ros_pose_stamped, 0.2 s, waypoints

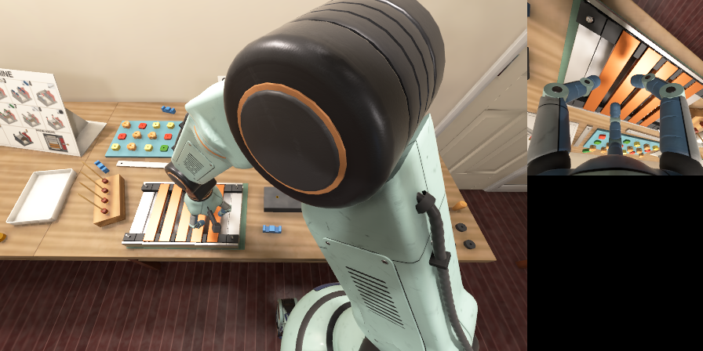R 295 372 89, 5 8 -100, 2 100 8, 51, tips 0 -33 146, 29 17 147, -29 17 147. Base. Head 0 57. Camera 37 210 696, 54 0 -84, 0 -100 0
pose: {position: {x: 0.2947, y: 0.3722, z: 0.0891}, orientation: {x: 0.011, y: 0.999, z: 0.039, w: 0.025}}
gripper: {position: 0.0506}
thumb: {thumb_x: 0.0000, thumb_y: -0.0327, thumb_z: 0.1463}
index: {index_x: 0.0295, index_y: 0.0170, index_z: 0.1468}
middle: {middle_x: -0.0287, middle_y: 0.0168, middle_z: 0.1468}
base: {forward: 0.0000, left: 0.0000, turn_left: 0.000}
head: {pan: 0.001, tilt: 1.002}

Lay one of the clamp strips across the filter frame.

pose: {position: {x: 0.2945, y: 0.3720, z: 0.1021}, orientation: {x: 0.011, y: 0.999, z: 0.038, w: 0.024}}
thumb: {thumb_x: 0.0000, thumb_y: -0.0326, thumb_z: 0.1462}
index: {index_x: 0.0293, index_y: 0.0168, index_z: 0.1467}
middle: {middle_x: -0.0282, middle_y: 0.0168, middle_z: 0.1465}
base: {forward: 0.0001, left: 0.0000, turn_left: 0.000}
